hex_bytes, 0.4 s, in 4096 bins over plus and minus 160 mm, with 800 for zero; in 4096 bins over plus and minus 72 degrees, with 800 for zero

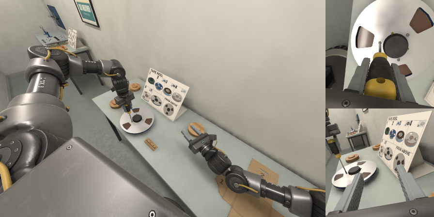R 139 538 356, -50 9 86, 87 0 50, 55. L -234 564 540, 0 100 0, 70 0 72, 33. Base. Head 30 46. Camera 749, 0 72 69, 100 0 0

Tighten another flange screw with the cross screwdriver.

80080080080080080080D8117E38017F9802CCAFEE800800800800800
